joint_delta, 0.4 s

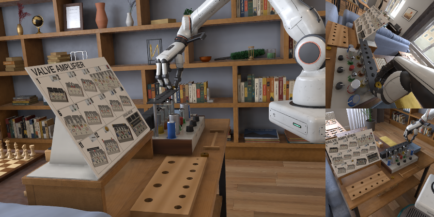R joints 55 29 89 21 75 -122, 502 -404 993, -1 1 -100, 90 43 0, 16, tips 21 48 176, 34 84 178, 8 85 177, -14 60 80, -31 59 72. Torso joints 533. Base. Camera 700 1028 1178, -10 -97 -20, -99 12 -6

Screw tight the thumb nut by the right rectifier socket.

R482400647613232783485t503528489i497486494m499486494r500500500l501500500 B500500500
